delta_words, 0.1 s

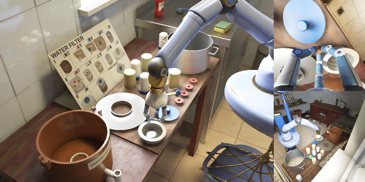R 69 767 787, 0 100 0, -23 0 -97, 11, tips 0 -13 146, 11 6 146, -12 7 147. Base. Camera 805, -1 62 79, 100 1 0

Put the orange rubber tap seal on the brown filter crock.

R close 11t500510495i487493492m514492492
